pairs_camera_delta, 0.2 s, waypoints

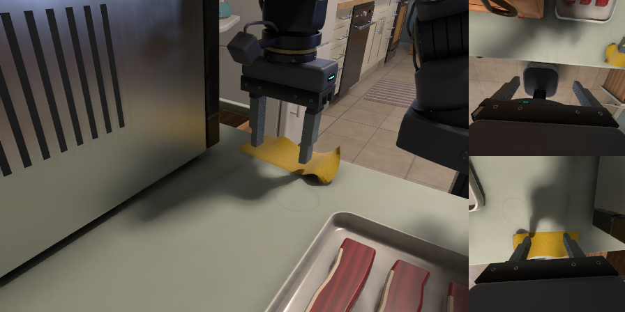R 64 -15 472, -2 87 49, -80 -31 51, 66. L 346 -84 316, -2 87 49, -82 -29 48, 110. Camera 1130, 2 -87 -49

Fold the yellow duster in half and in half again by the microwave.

R: position x=+1 y=-11 z=-4 rotation rx=+0.0 ry=+0.0 rz=+0.0 | L: position x=+0 y=+0 z=+0 rotation rx=+0.0 ry=+0.0 rz=+0.1
